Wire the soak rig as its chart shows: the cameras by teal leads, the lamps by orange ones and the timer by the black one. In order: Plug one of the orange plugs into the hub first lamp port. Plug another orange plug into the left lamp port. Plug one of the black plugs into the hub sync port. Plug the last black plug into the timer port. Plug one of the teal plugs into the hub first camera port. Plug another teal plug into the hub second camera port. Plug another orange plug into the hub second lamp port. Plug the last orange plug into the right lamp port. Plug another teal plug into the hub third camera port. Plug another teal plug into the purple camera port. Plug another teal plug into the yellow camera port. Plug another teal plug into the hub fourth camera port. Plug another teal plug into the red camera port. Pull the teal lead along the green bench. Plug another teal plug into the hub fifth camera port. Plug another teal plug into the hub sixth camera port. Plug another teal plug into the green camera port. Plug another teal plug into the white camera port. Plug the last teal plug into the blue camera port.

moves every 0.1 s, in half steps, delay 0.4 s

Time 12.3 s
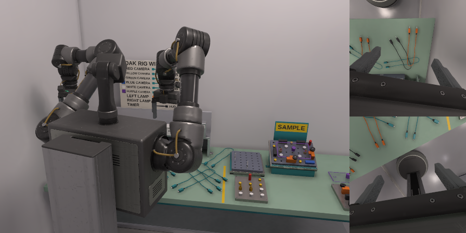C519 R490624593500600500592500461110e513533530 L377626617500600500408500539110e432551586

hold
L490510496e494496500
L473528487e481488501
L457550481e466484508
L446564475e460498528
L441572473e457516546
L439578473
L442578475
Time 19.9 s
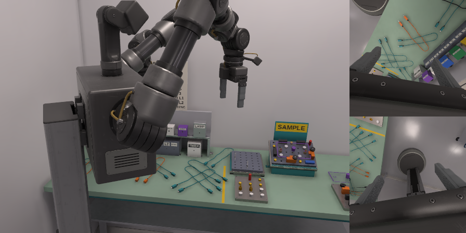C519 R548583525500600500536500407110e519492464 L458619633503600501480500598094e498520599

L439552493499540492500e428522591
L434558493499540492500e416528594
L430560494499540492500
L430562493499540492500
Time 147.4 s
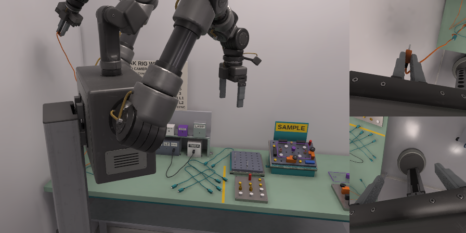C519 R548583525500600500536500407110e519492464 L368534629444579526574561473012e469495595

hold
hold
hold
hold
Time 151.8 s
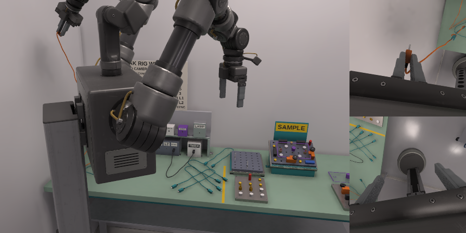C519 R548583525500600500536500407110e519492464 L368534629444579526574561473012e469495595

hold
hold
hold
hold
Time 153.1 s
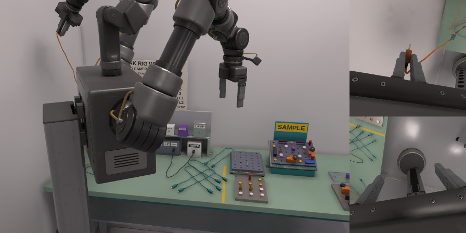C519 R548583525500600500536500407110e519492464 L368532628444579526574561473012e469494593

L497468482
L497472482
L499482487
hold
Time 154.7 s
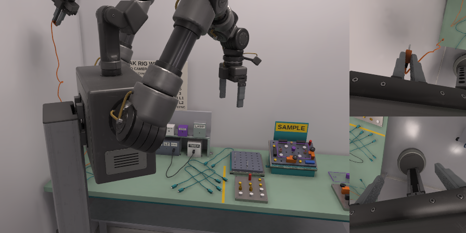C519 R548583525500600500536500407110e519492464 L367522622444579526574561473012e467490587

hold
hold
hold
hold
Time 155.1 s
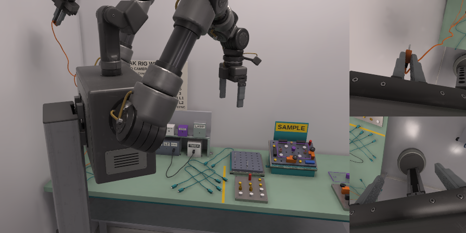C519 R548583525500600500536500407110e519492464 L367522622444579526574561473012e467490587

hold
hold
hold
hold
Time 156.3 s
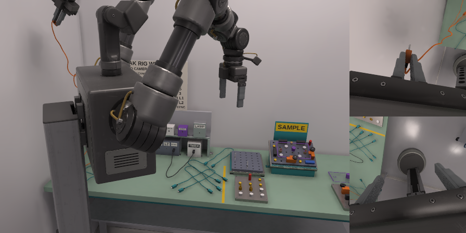C519 R548583525500600500536500407110e519492464 L367522622444579526574561473012e467490587

hold
hold
hold
hold
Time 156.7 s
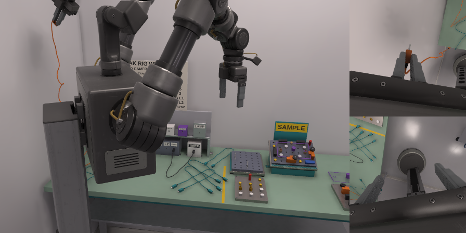C519 R548583525500600500536500407110e519492464 L367522622444579526574561473012e467490587

hold
hold
hold
hold
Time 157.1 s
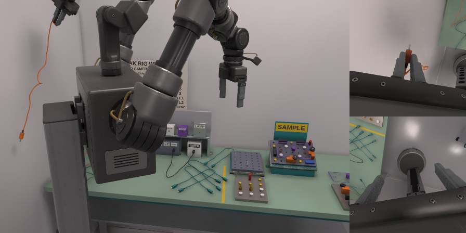C519 R548583525500600500536500407110e519492464 L367522622444579526574561473012e467490587

hold
hold
hold
hold
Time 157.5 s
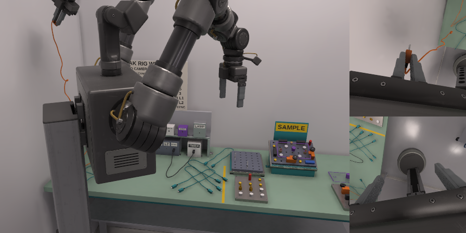C519 R548583525500600500536500407110e519492464 L367522622444579526574561473012e467490587

hold
hold
hold
hold
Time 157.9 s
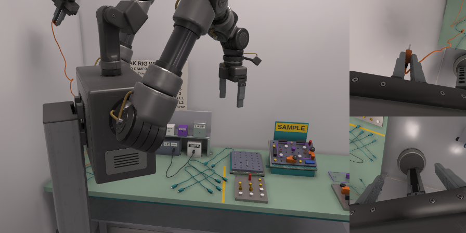C519 R548583525500600500536500407110e519492464 L367522622444579526574561473012e467490587

hold
hold
hold
hold
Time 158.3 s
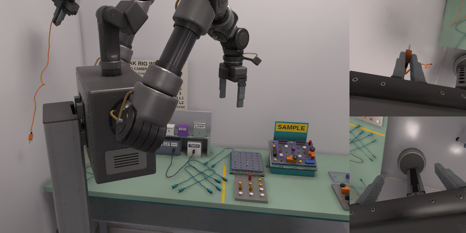C519 R548583525500600500536500407110e519492464 L367522622444579526574561473012e467490587

hold
hold
hold
hold
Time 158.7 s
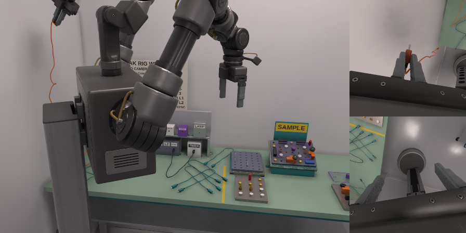C519 R548583525500600500536500407110e519492464 L367522622444579526574561473012e467490587

hold
hold
hold
hold
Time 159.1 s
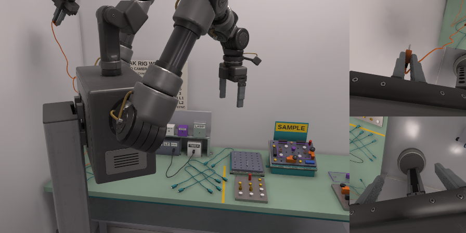C519 R548583525500600500536500407110e519492464 L367522622444579526574561473012e467490587

hold
hold
hold
hold
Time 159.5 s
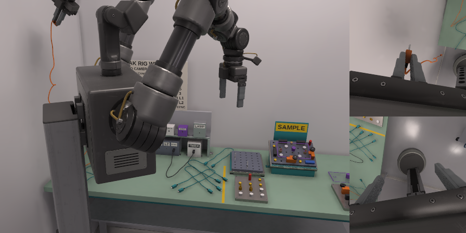C519 R548583525500600500536500407110e519492464 L367522622444579526574561473012e467490587

hold
hold
hold
hold
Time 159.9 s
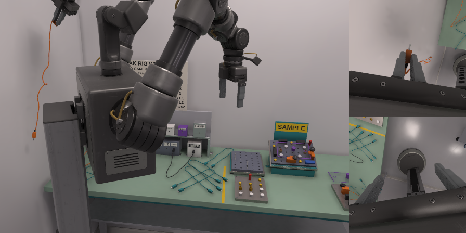C519 R548583525500600500536500407110e519492464 L367522622444579526574561473012e467490587

hold
hold
hold
hold
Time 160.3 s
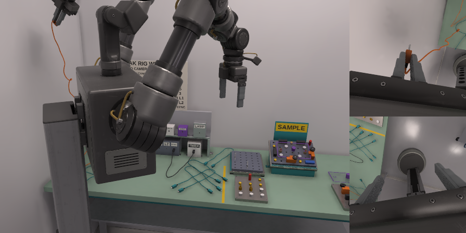C519 R548583525500600500536500407110e519492464 L367522622444579526574561473012e467490587

hold
hold
hold
hold
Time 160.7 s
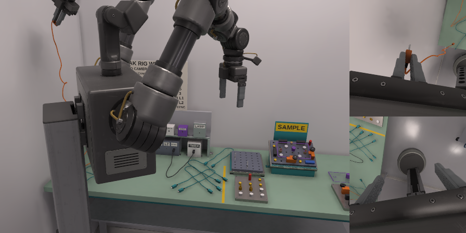C519 R548583525500600500536500407110e519492464 L367522622444579526574561473012e467490587

hold
hold
hold
hold
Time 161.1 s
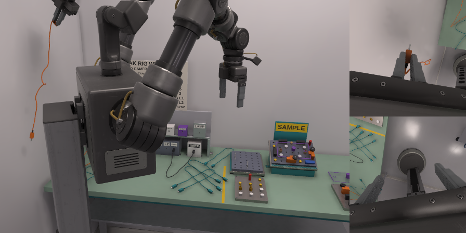C519 R548583525500600500536500407110e519492464 L367522622444579526574561473012e467490587

hold
hold
hold
hold
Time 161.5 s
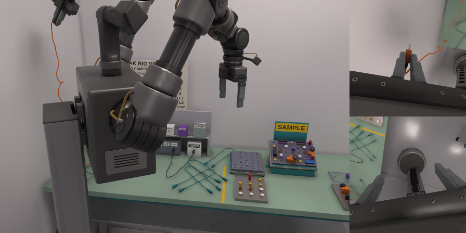C519 R548583525500600500536500407110e519492464 L367522622444579526574561473012e467490587

hold
hold
hold
hold
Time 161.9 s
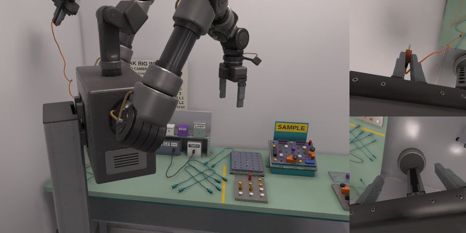C519 R548583525500600500536500407110e519492464 L367522622444579526574561473012e467490587

hold
hold
hold
hold
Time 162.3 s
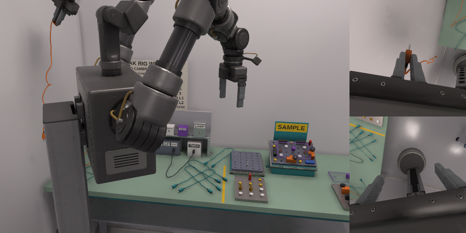C519 R548583525500600500536500407110e519492464 L367522622444579526574561473012e467490587

hold
hold
hold
L518506501
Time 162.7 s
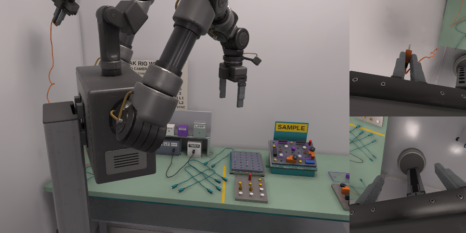C519 R548583525500600500536500407110e519492464 L367522622444579526574561473012e467490587

L541514505498496496500
L569522510496494495500
L590528512495492493500
L606534516496490491500
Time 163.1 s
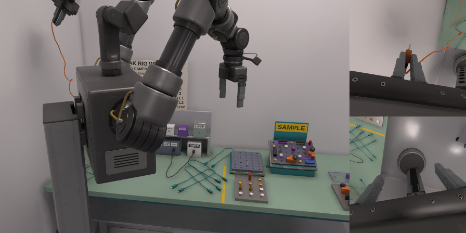C519 R548583525500600500536500407110e519492464 L368522622444579526574561473012e468491587

L611536516495490489500
L611536516495490489500
L610536515497490488500
L610538515497488488500
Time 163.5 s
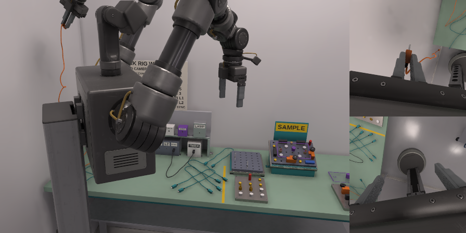C519 R548583525500600500536500407110e519492464 L382527624446581522577558475012e480497586

L612538514496490486500
L614540518496490486500
L614540518497490488500
L609544517497490488500e509498455
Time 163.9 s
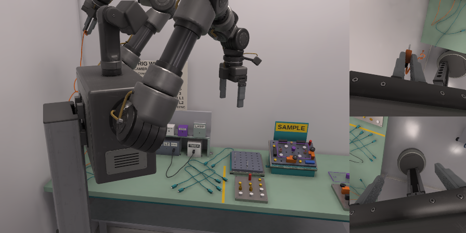C519 R548583525500600500536500407110e519492464 L404534627450585516583552480012e492504580

L606552516496490486500
L600562517498490486500
L593572515498490486500
L584584515499490483500
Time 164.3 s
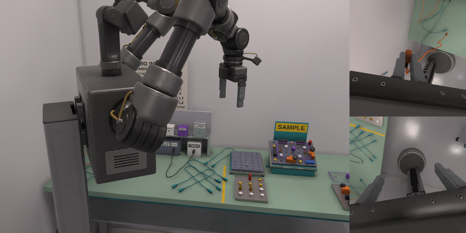C519 R548583525500600500536500407110e519492464 L427542630456589510588545485012e497506571

L576594516499492483500
L560604514501492482500
L547610513502494484500
L535614511502494484500
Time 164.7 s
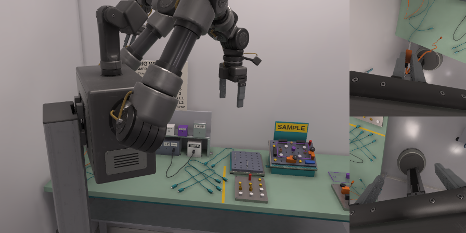C519 R548583525500600500536500407110e519492464 L447555633463593505592538491012e498507568

L529614512503496486500e525540535
L525614513505496485500e524542536
L524616516507496486500e525550539
L523614519508498488500e527558543
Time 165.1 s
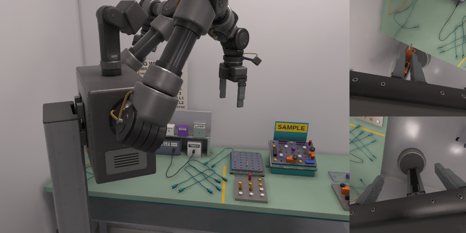C519 R548583525500600500536500407110e519492464 L458577635473596504596527496012e504514573

L524614520511500489500e526562541
L523614523511500489500e525570544
L523614525512500488500e525576544
L524612527513500490500e524582538
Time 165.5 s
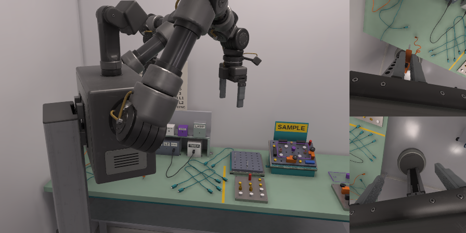C519 R548583525500600500536500407110e519492464 L463600638482598506598518500012e509524581

L523610529513502490500
L523610534516502491500
L524610536516504491500
L523610538518504492500
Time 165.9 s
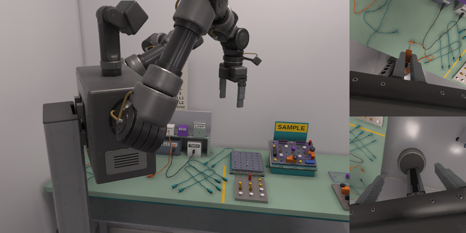C519 R548583525500600500536500407110e519492464 L468623643489599513599511501012e514538590

L521610541519506494500
L521608545521508493500
L520606548522508495500e505610496
L519606551522510495500
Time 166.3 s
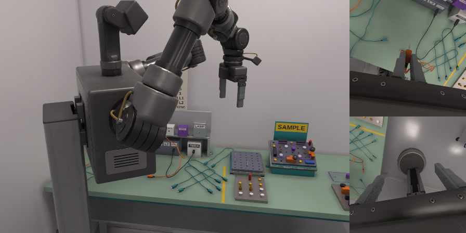C519 R548583525500600500536500407110e519492464 L473646649494597522600506500012e518559595

L520604552524510494500
L517604556524512496500
L518602558527514497500
L518600558526514496500e476608478
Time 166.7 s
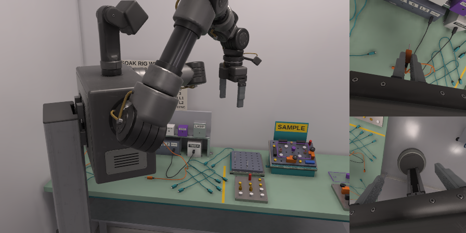C519 R548583525500600500536500407110e519492464 L477667658499594535600502497012e519581595

L519598555526512496500
L517582551522510495500
L515566546518508497500
L510544544
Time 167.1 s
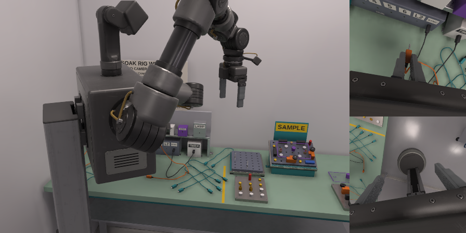C519 R548583525500600500536500407110e519492464 L480688669505587549599501489012e515604592

L509528542506502500500
L509516542504498498500
L507512538
L506508526
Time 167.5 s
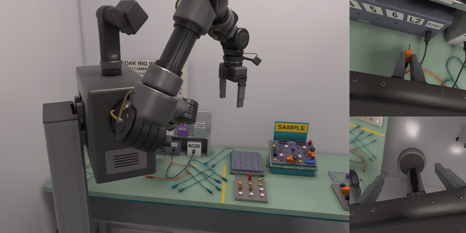C519 R548583525500600500536500407110e519492464 L482704679510580559599500483012e509617592

hold
hold
hold
hold
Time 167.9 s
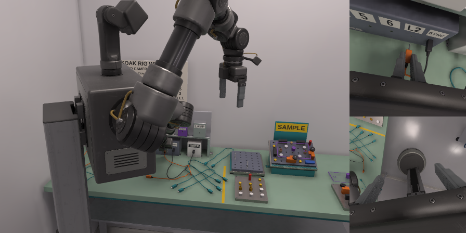C519 R548583525500600500536500407110e519492464 L484708687510579561599500484012e505619597

hold
L499500507
L499500513503500501500
L501500517
